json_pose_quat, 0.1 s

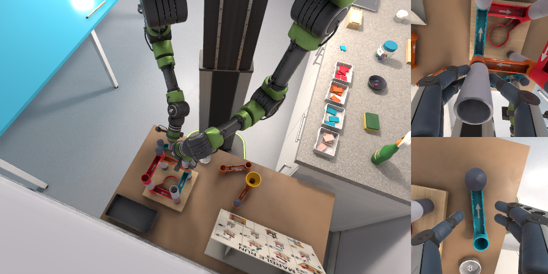R 179 -257 880, -7 -20 -98, -100 8 6, 49, tips 0 -34 145, 12 33 147, -12 32 146. L 340 -166 1028, 0 2 -100, -36 -93 -2, 27, tips 0 21 145, 12 -23 146, -12 -23 146. Base. Camera 736 -95 2065, -45 1 -89, -3 100 3
{"right": {"position": [0.179, -0.257, 0.880], "rotation": [0.097, 0.678, -0.727, 0.049], "gripper": 0.049, "thumb": [0.000, -0.034, 0.145], "index": [0.012, 0.033, 0.147], "middle": [-0.012, 0.032, 0.146]}, "left": {"position": [0.340, -0.166, 1.028], "rotation": [0.010, -0.983, 0.182, 0.003], "gripper": 0.027, "thumb": [0.000, 0.021, 0.145], "index": [0.012, -0.023, 0.146], "middle": [-0.012, -0.023, 0.146]}, "base": [0.000, 0.000, 0.000]}

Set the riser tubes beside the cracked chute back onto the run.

{"right": {"thumb": [0.000, -0.033, 0.145]}, "left": {"position": [0.341, -0.166, 1.024], "rotation": [0.009, -0.983, 0.183, 0.000], "gripper": 0.012, "thumb": [0.000, 0.006, 0.139], "index": [0.012, -0.009, 0.142], "middle": [-0.012, -0.011, 0.142]}}
